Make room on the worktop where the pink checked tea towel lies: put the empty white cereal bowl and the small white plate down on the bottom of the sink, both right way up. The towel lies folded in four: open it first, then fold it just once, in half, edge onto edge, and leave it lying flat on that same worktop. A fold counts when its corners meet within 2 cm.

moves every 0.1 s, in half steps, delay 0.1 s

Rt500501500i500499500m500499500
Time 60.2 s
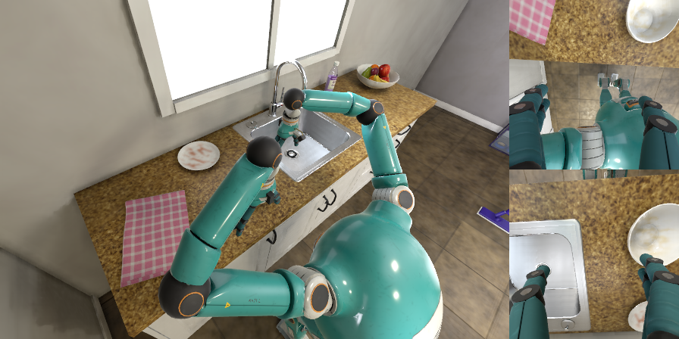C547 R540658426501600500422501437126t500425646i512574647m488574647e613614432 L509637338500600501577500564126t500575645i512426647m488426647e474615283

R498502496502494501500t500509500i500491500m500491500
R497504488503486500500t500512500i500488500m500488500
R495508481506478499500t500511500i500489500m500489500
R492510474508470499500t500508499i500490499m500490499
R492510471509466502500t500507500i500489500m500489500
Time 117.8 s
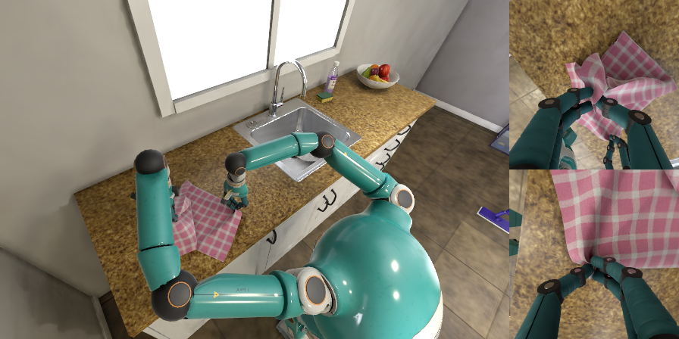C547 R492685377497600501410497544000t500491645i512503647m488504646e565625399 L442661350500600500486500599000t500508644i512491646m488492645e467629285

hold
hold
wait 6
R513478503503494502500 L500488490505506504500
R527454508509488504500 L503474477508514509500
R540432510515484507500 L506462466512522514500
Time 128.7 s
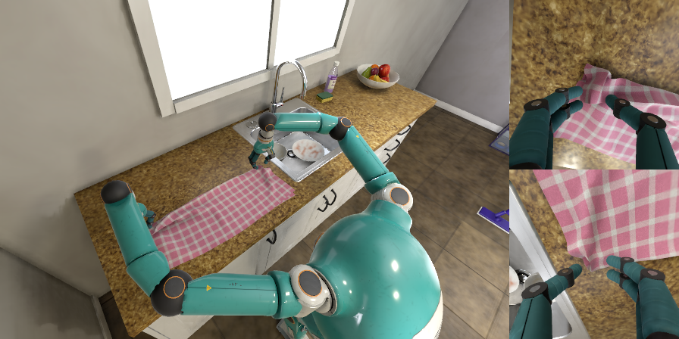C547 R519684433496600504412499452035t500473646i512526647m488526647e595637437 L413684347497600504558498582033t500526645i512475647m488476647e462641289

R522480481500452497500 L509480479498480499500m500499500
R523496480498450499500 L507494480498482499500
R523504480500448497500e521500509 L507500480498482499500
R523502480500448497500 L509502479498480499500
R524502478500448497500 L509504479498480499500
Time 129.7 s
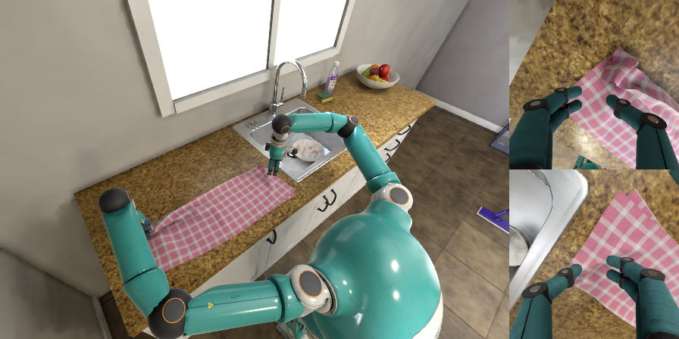C547 R532682421498600500495500400035t500474646i512526647m488526647e604637441 L418682334498600500521500598034t500526645i512475647m488475647e464640277

R523504480498448499500 L509502479498480499500
R523502480498448499500 L507504478498480499500
R523504477500448497500 L509506479500480497500
R521504479500450497500 L509502479500478497500
R523504480501450498500 L509502479498480499500
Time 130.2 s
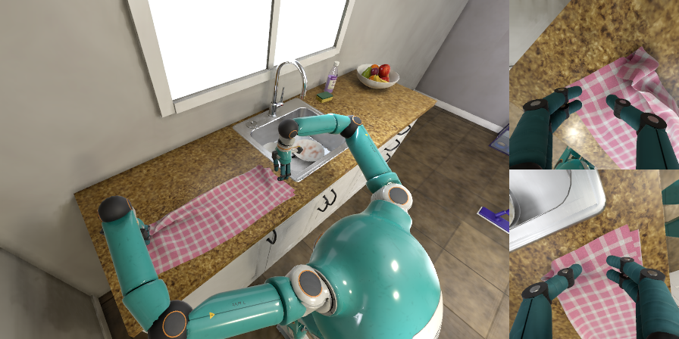C547 R538683416500600499540499408035t500474646i512526647m488526647e607638442 L420682329499600499503501600034t500526645i512475647m488475647e466640272

R523502480500448500500 L509502479498480499500
R523502480498448499500e508504503 L509504479498480499500
R523504480500450497500e504500501 L507504478498480499500
R519504482500458497500 L507504480498482499500
R515502487498466499500 L507502485498486499500
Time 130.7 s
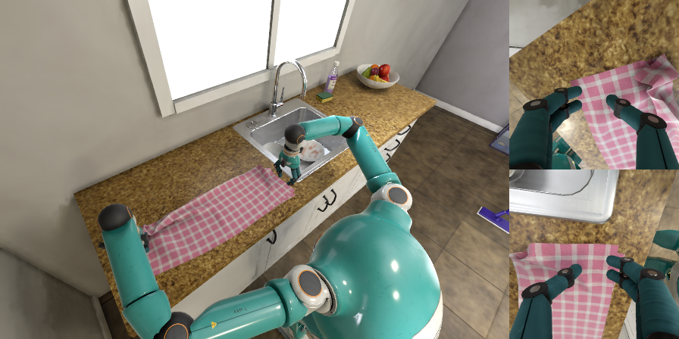C547 R544684410501600499578498437035t500474646i512526647m488526647e609640444 L423683323500600498484502599034t500526645i512475647m488475647e467640267

R508500493500480500500 L503500492
R502500497
hold
hold
R500516500498500499500 L500516500t500502500i500498500m500498500
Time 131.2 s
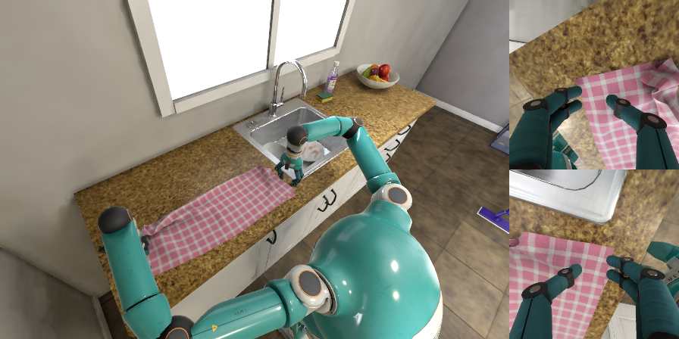C547 R546684409502600499585498447035t500474646i512526647m488526647e609641444 L423683321500600497479503598034t500526645i512475647m488475647e468640265

R498532499 L500534503
R498540499 L500542503498498499500t500502500
R498542499 L500544503
R498534499 L502536501
R499522502 L500524500
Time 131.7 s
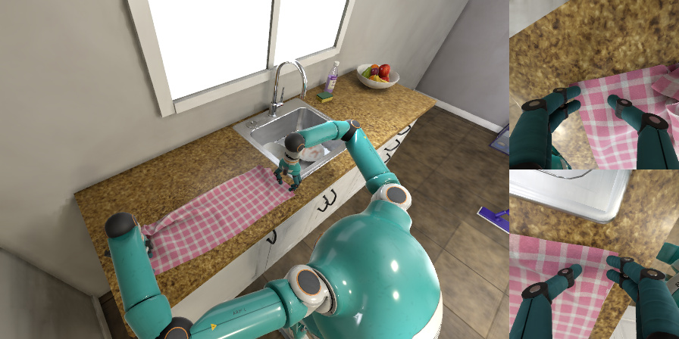C547 R546693408502600498585497447035t500474646i512526647m488526647e609646445 L423694322501600496479504598038t500528645i512473647m488473647e468642265

R500514500 L500514500
R500508500 L500508500
R500506500
hold
Lt500501501
Rt500499500
Rt500504500i500495500m500496500 Lt500497501i500504500m500504500
Rm500495500 Lt500496500i500505500m500505500
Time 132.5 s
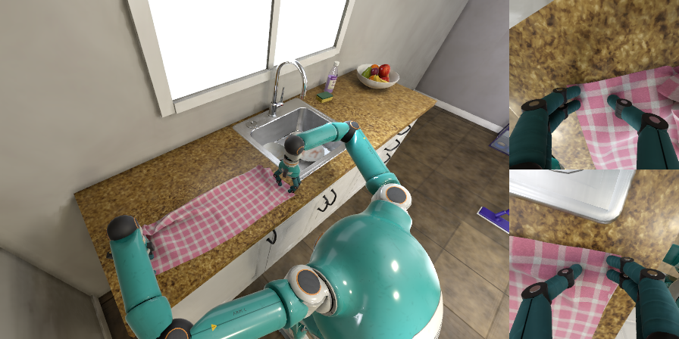C547 R546695409502600499585498447035t500474645i512526647m488526647e609647445 L423695322501600497479503598038t500528645i512473647m488473647e468642264

Ri500494500m500495500 Lt500495500i500505500m500505500
Rt500504500i500494500m500495500 Lt500495500i500505500m500505500
Rt500504500i500494500m500495500 Lt500495500i500505500m500505500
Rt500504500i500494500m500495500 Lt500495500i500505500m500505500
Rt500504500i500494500m500495500 Lt500496500i500505500m500505500
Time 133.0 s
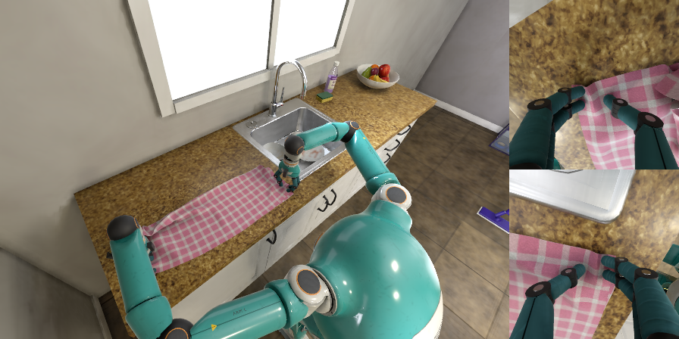C547 R546695408502600498585498447022t500479645i512517647m488519647e609647445 L423695322501600498479503598024t500521645i512480647m488480647e468642264

Rt500504500i500495500m500495500 Lt500496500i500505500m500505500
Rt500504500i500495500m500495500 Lt500496500i500505500m500505500
Rt500504500i500495500m500495500 Lt500496500i500505500m500505500
Rt500504500i500495500m500495500 Lt500496500i500505500m500505500
Rt500504500i500495500m500495500 Lt500496500i500505500m500505500
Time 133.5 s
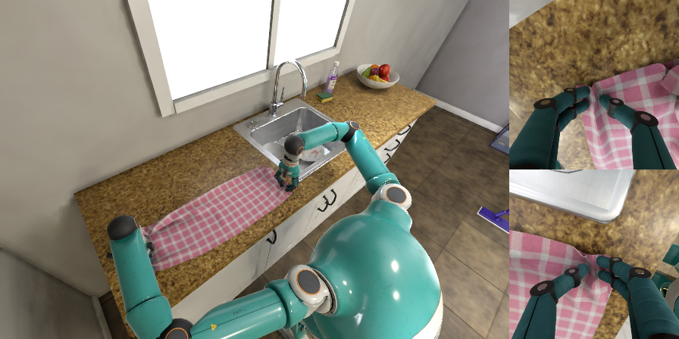C547 R546695408502600498585498447010t500484645i512510647m488512647e609647445 L423695322501600497479503598012t500516645i512487646m488486647e468642264

Rt500504500i500495500m500495500 Lt500496501i500505500m500505500
Rt500504500i500495500m500495500 Lt500496501i500505500m500505500
Rt500505500i500495500m500495500 Lt500496500i500505500m500505500
Rt500505500i500494500m500495500 Lt500495500i500505500m500505500
Rt500500499m500494500 Lt500499500i500506500m500506500
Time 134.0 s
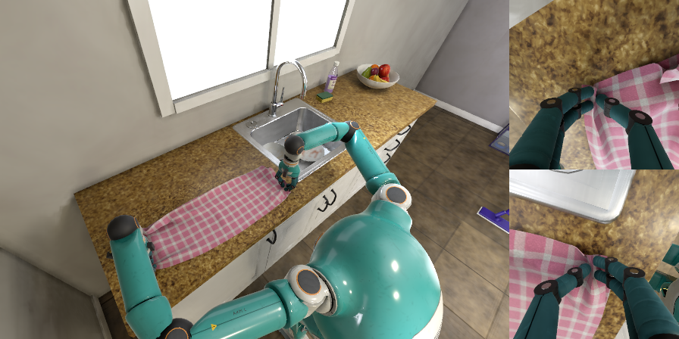C547 R546695408502600498585498447002t500487646i512506647m488507647e609647445 L423695322501600497479503598001t500511646i512492647m488492647e468642265

Rt500500499i500497499m500493499 Lm500506500
Rt500513494i500490495m500490495 Lt500498499i500503499m500503499
Rt500525489i500483491m500484491 Lt500486494i500510495m500510495
Rt500533482i500476486m500479487 Lt500475487i500518490m500518490
Rm500478487 Lt500469481i500524486m500523486
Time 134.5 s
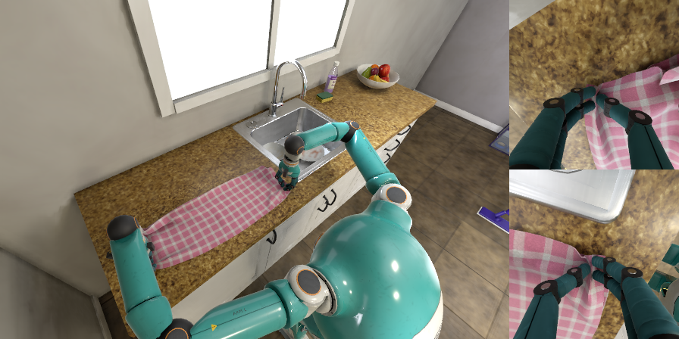C547 R546695408502600498585498447000t500487646i512503647m488504647e609647445 L423695322501600497479503598000t500510645i512495647m488496647e468642264

Lt500472483i500523487
hold
Li500522488m500522488
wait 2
R499494502e500490497 L499492502
R498480503 L498478503
R496464502 L496462505
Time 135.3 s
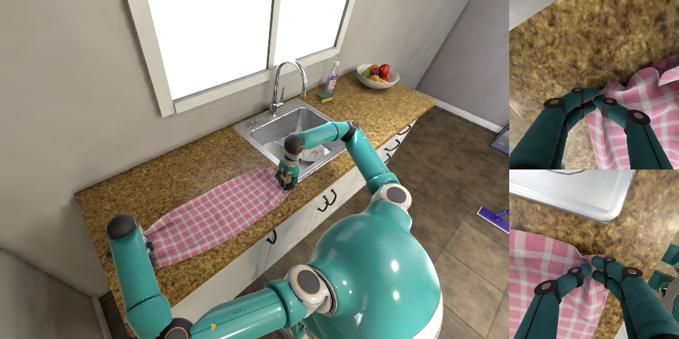C547 R545693409502600498585497447000t500487646i512503647m488504647e609645445 L423693322501600497479503598000t500507645i512496646m488497646e468642265

R496456502 L498456506
R495458504 L499460504
R496468502 L498470503
R499484502 L499482502
R500496500
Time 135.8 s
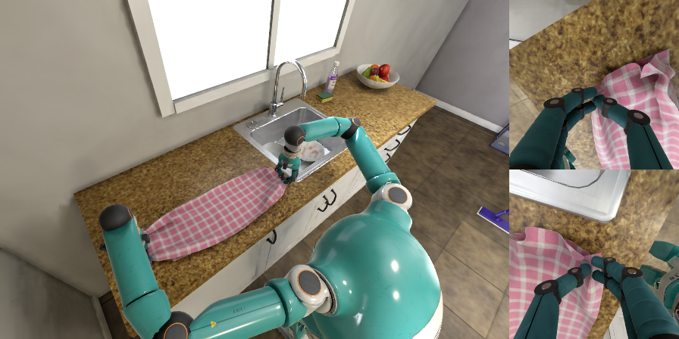C547 R544684409502600498585497447000t500487646i512503647m488504647e608642444 L423684323501600497479503598000t500507645i512496646m488497646e467641267

R500500500 L500500500
hold
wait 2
R503512500
R504528498
R505540496
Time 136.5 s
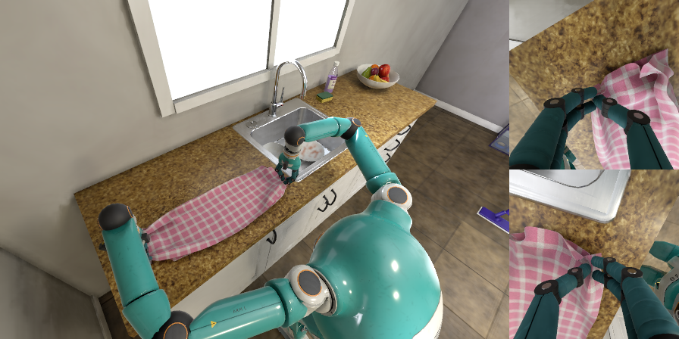C547 R545685409502600498585497447000t500487646i512503647m488504647e608642444 L423684323501600497479503598000t500507645i512496646m488497646e467640268

R508544496e506514505
R505534496
R501522498
R500516500
R500510500
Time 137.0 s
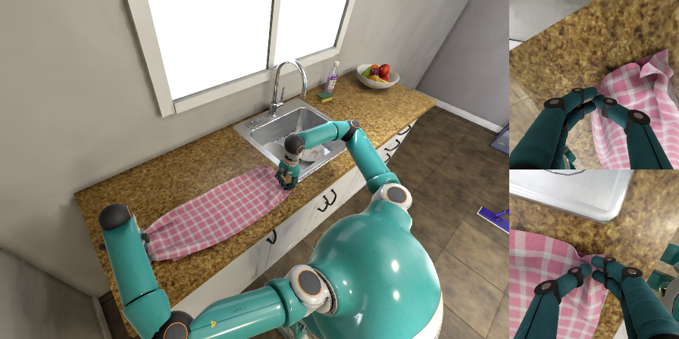C547 R546694408502600498585497447000t500487646i512503647m488504647e609646445 L423684323501600497479503598000t500507645i512496646m488497646e467640268

hold
R500504500
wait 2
Rt500527485i500480489m500482490
Rt500511493i500497495m500498496
Rt500491499i500517499m500517500
Rt500484500i500520499m500521500
Rt500480502i500525501m500525501
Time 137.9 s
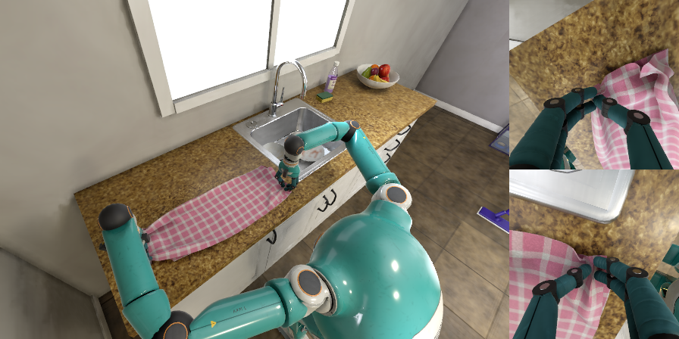C547 R546695408502600498585497447007t500486644i512510645m488510645e609646445 L423684323501600497479503598000t500507645i512496646m488497646e467640268

Rt500485501i500515501m500522500
Rt500489501m500517500
Ri500501500
Rt500498500i500499500m500502500
Rt500511498i500492498m500489499
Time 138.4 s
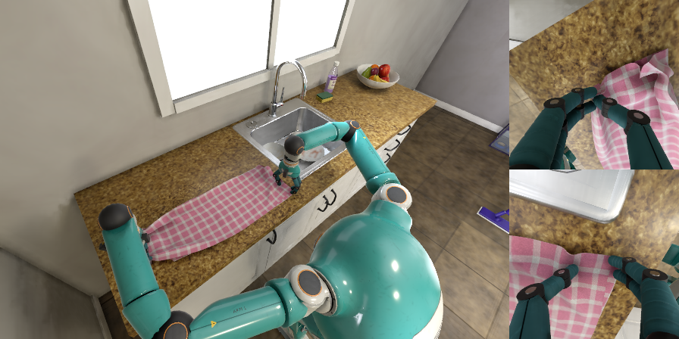C547 R546695408502600498585497447047t500468645i512528646m488536646e609646445 L423684323501600497479503598000t500507645i512496646m488497646e467640268

Rt500523494i500484496m500480497
Rt500531489i500478493m500474494
Rt500522492i500483495m500481495
Rt500483505i500513503m500508503
Rt500473508i500520505m500516505
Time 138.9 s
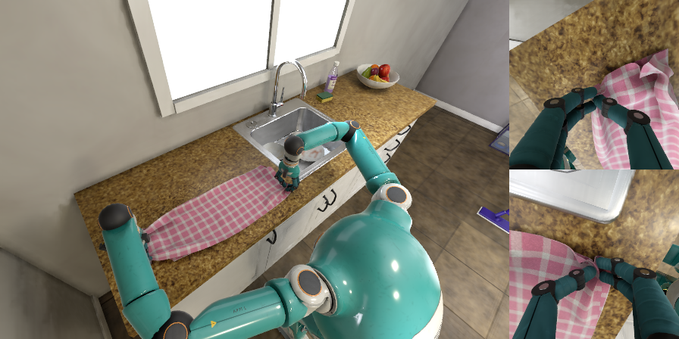C547 R546695408502600498585497447001t500494638i512510642m488514642e609646445 L423684323501600497479503598000t500507645i512496646m488497646e467640268

Rt500471508i500521505m500517505
Rt500489502i500509501m500507501
Rt500495501i500502500m500501500
Ri500498500
Rt500499500
hold
Rt500500501
Rt500502501i500496500m500496500
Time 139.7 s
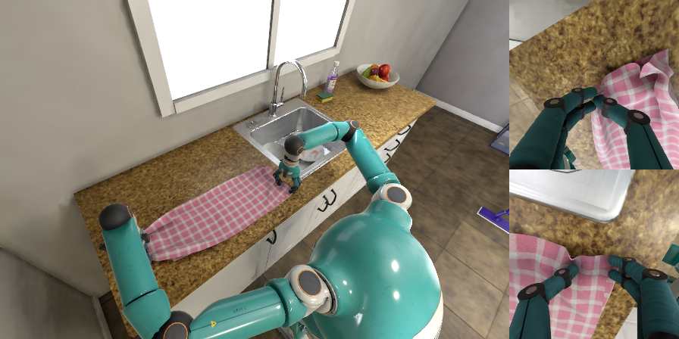C547 R546695408502600498585497447042t500469645i512528647m488529647e609646445 L423684323501600497479503598000t500507645i512496646m488497646e467640268

R500496500t500505500
R500488500t500503499i500497499m500498499
R499480502t500513497i500491498m500491498
R496474502500502500500t500504499i500497499m500497499
R488482506498508499500t500510498i500493499m500493499
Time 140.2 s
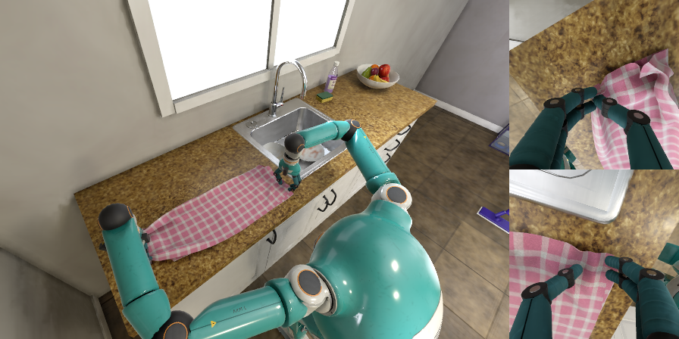C547 R545691409502600498585497447025t500479644i512521645m488521645e609644445 L423684323501600497479503598000t500507645i512496646m488497646e467640268

R481494511500514497500t500496501i500504501m500503501
R483508509501512498500
R489516504
R497520500500502500500
R500520500
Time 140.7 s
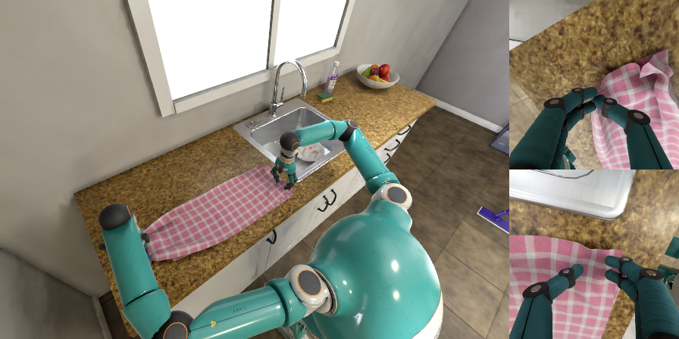C547 R542693410503600498580496440031t500475645i512524646m488524646e606646444 L423684323501600497479503598000t500507645i512496646m488497646e467640268

R500514500
R500508500
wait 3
Rt500501500i500498500m500498500
Rt500504500i500495500m500496500
hold
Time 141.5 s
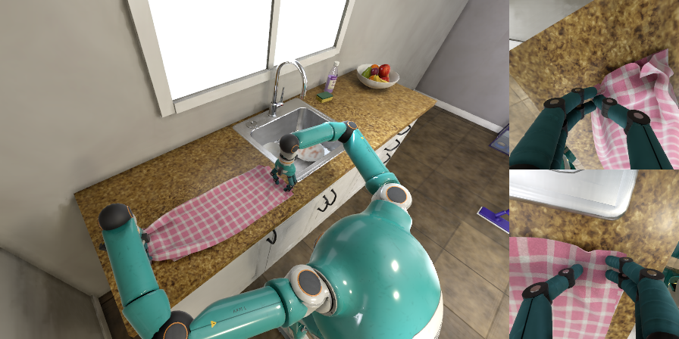C547 R542695410503600498580496440032t500475645i512524646m488524646e606647444 L423684323501600497479503598000t500507645i512496646m488497646e467640268

Ri500495500m500496500
Rt500504500i500495500m500496500
Ri500495500m500496500
Rt500504500i500495500m500496500
Rt500504500i500495500m500495500
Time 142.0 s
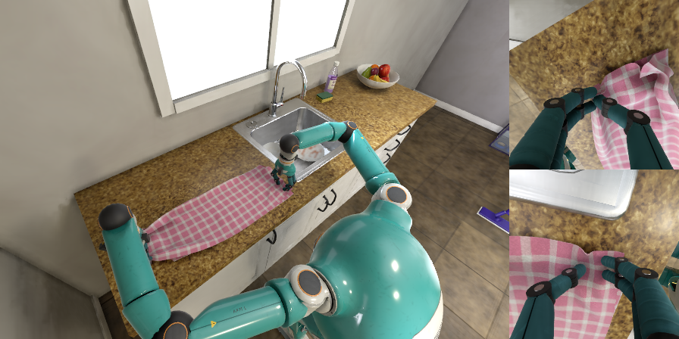C547 R542695410503600498580496440021t500480645i512517647m488518646e606647444 L423684323501600497479503598000t500507645i512496646m488497646e467640268

Ri500495500m500495500
Rt500504500i500495500m500495500
Rt500504500i500495500m500495500
Rt500504500i500495500m500495500
Rt500504500i500495500m500495500
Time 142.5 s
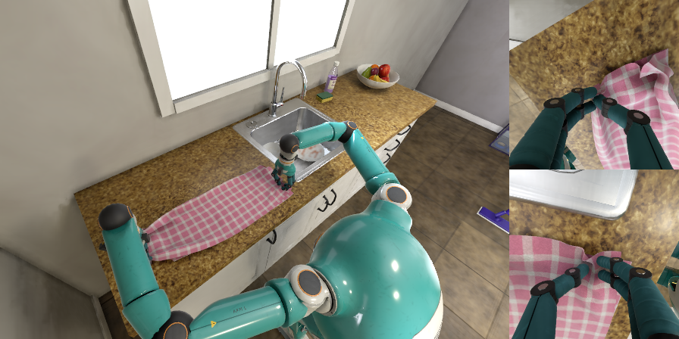C547 R542695410503600498580496440009t500485645i512511647m488511647e606647444 L423684323501600497479503598000t500507645i512496646m488497646e467640268

Rt500504500i500494500m500495500
Rt500504500i500494500m500495500
Rt500505500i500494500m500495500
Rt500505500i500493499m500494500
Rt500505500m500494500
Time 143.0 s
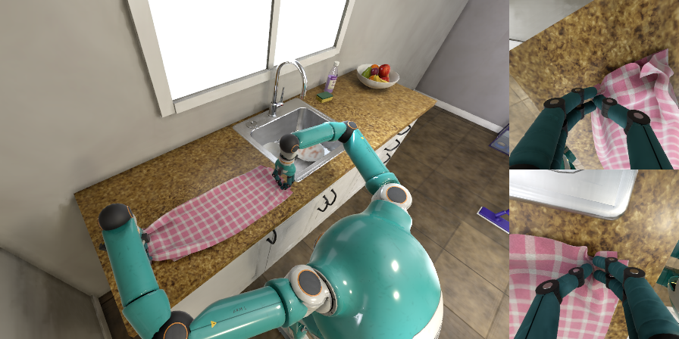C547 R542695410503600498580496440000t500489646i512506648m488506647e606647444 L423684323501600497479503598000t500507645i512496646m488497646e467640268

Rt500506500i500497499
Rt500510496i500490496m500492496
Rt500521489i500481491m500483491
Rt500530480i500473485m500475485
Rt500529481i500474485
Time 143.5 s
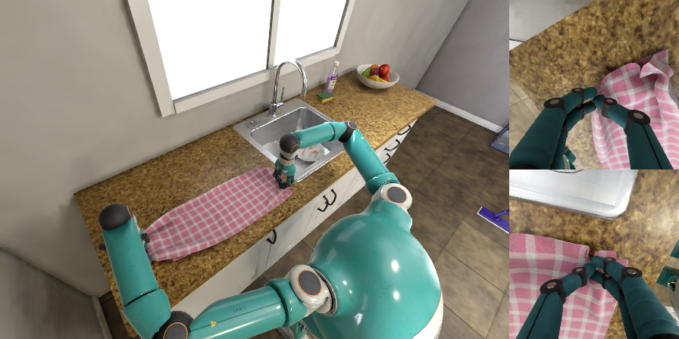C547 R542695410503600498580496440000t500494645i512503648m488498645e606647444 L423684323501600497479503598000t500507645i512496646m488497646e467640268

Rt500525483m500483489
Rt500519487i500484490m500486491
Rt500516489i500489493
hold
Rt500517489m500486492
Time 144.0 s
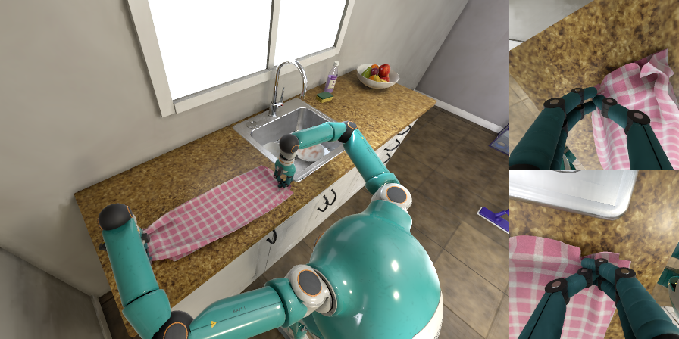C547 R542695410503600498580496440000t500504640i512491642m488493643e606647444 L423684323501600497479503598000t500507645i512496646m488497646e467640268

hold
Ri500488492
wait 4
Rt500516489
hold
hold
hold
R500492500t500513491i500490493m500487492
R500484500t500501497i500504499m500501498
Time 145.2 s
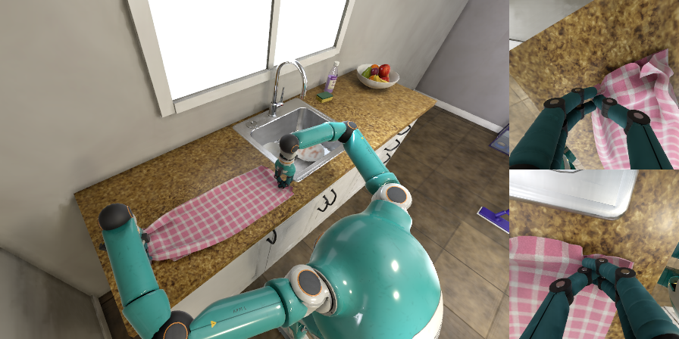C547 R542695410503600498580496440000t500507641i512492642m488494643e606647444 L423684323501600497479503598000t500507645i512496646m488497646e467640268

R501480498t500480503i500522503m500518502
R501480498t500472506i500527504m500525503
R502488497t500471506i500524504
R504494495t500472508m500521505
R505496494t500479506i500520504m500520504
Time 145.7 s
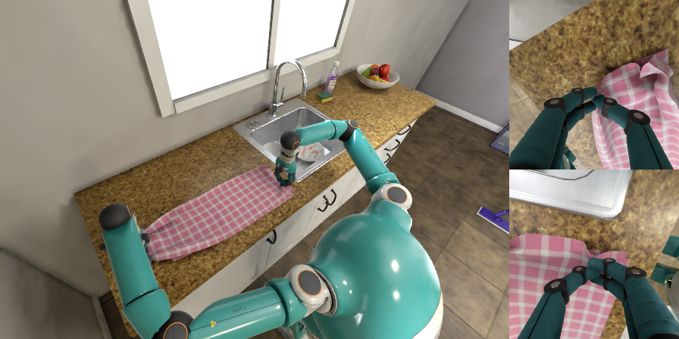C547 R542691410503600498580496440000t500495641i512505643m488506643e606645444 L423684323501600497479503598000t500507645i512496646m488497646e467640268

R505498494t500492500
R505498494i500507501e506490499
R505496494m500503500 Le502494501
R506496495
R506496495
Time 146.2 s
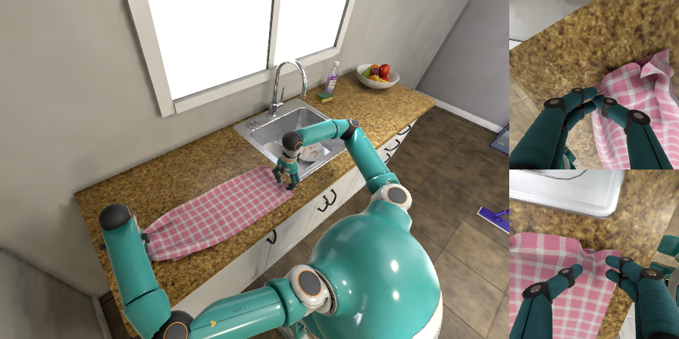C547 R544689408503600498580496440033t500474646i512525647m488525647e607643444 L423684323501600497479503598000t500507645i512496646m488497646e467639268

R505498494
R505498494
R505498494
R504498495
R502498497
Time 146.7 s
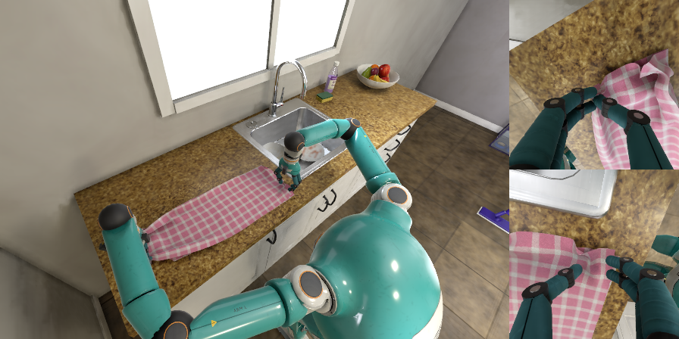C547 R545689406503600498580496440034t500474645i512525647m488525647e608642444 L423684323501600497479503598000t500507645i512496646m488497646e467640268

hold
hold
R498506503500504503500
R494512505500510503500
R494518505502510501500
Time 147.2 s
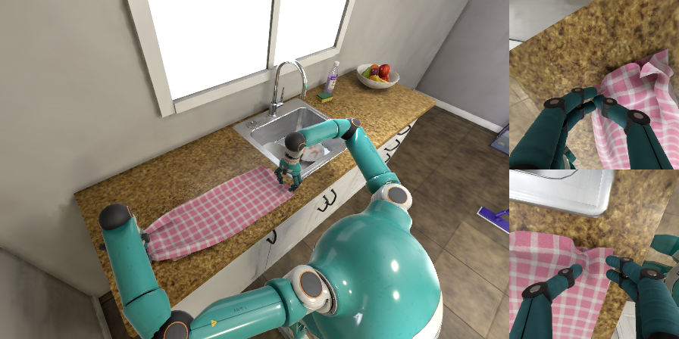C547 R545689406502600498579497439034t500474645i512525647m488525647e608642444 L423684323501600497479503598000t500507645i512496646m488497646e467640268

R496522502500508500500
R497522500500504500500
R500518500
R501512498
R501506498
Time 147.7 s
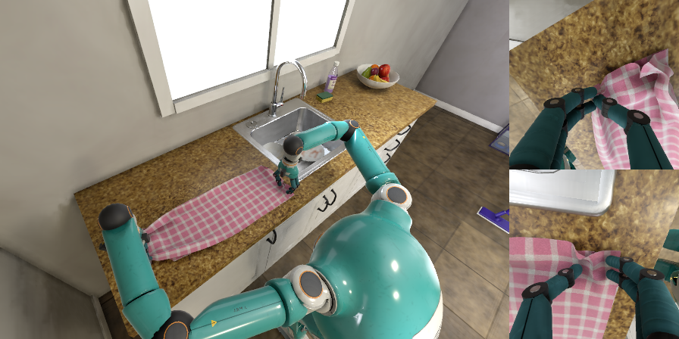C547 R544694407502600499576498435034t500474645i512525647m488525647e608645444 L423684323501600497479503598000t500507645i512496646m488497646e467640268

R500504500
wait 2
Rt500505500i500495500m500495500
hold
Rt500505500
Rt500505500i500495500m500495500
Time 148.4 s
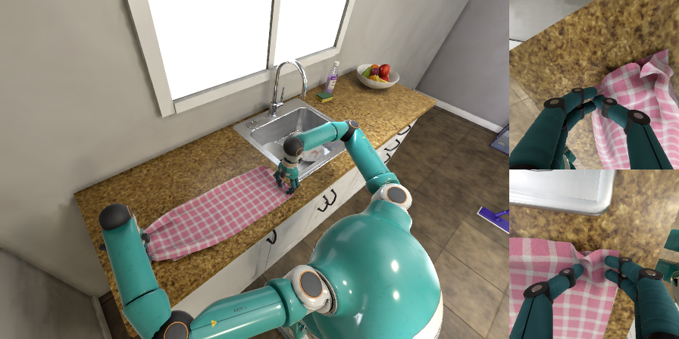C547 R544695407502600499576498435028t500477645i512522646m488522647e608645445 L423684323501600497479503598000t500507645i512496646m488497646e467640268

Rt500505500i500496500m500495500
Rt500505500i500496500m500495500
Rt500505500i500496500m500495500
Rt500505500i500496500m500495500
Rt500505500i500496500m500495500
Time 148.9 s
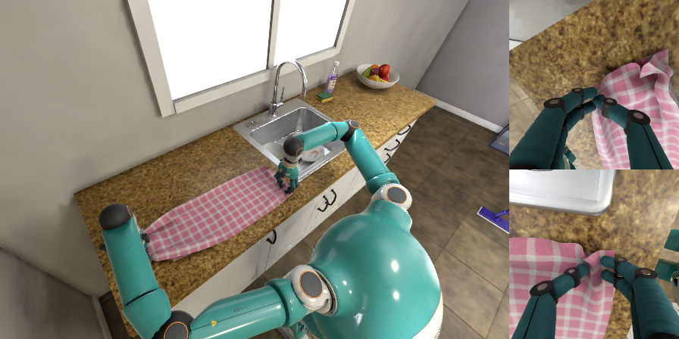C547 R544695407502600499576498435015t500484646i512516646m488516647e608645445 L423684323501600497479503598000t500507645i512496646m488497646e467640268

Rt500505500i500496500m500495500
Rt500506500i500496500m500495500
Rt500506500i500496501m500495500
Rt500506500i500496501m500494500
Rt500507499i500495500
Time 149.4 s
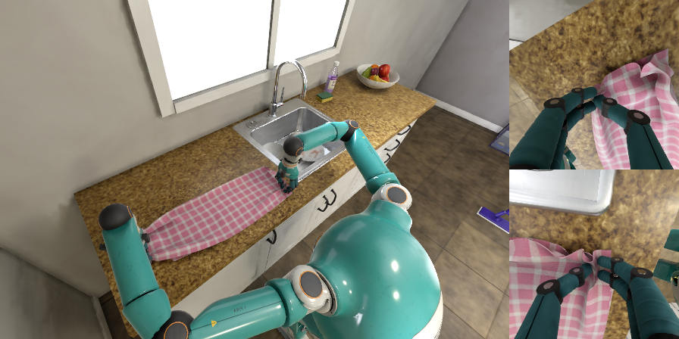C547 R544695407502600499576498435005t500489646i512512647m488512647e608645445 L423684323501600497479503598000t500507645i512496646m488497646e467640268

Rt500502499i500493499m500493499
Rt500505498i500497499m500496498
Rt500515493i500489496m500488495
Rt500526486i500482491m500481490
Rt500532480i500476487m500475487
Ri500477488
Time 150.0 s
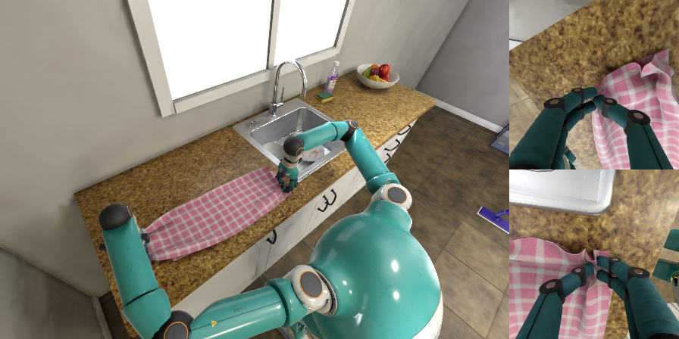C547 R544695407502600499576498435001t500492646i512510647m488509647e608645444 L423684323501600497479503598000t500507645i512496646m488497646e467640268

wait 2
R500492503
R499478504
R498464503
R498456503
R496460505
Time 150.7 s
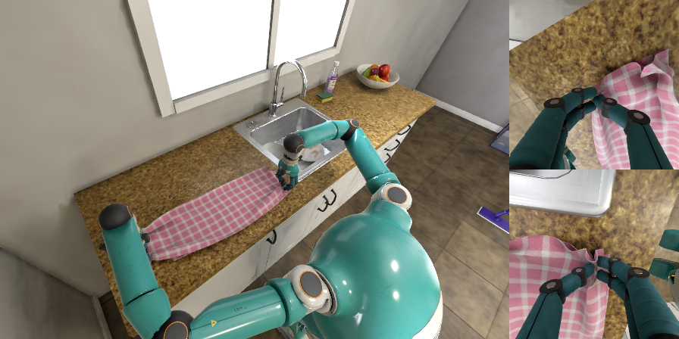C547 R544690407502600499576498435000t500492646i512509646m488509647e608643444 L423684323501600497479503598000t500507645i512496646m488497646e467640268

R499468504
R499482502
hold
R500500500
hold
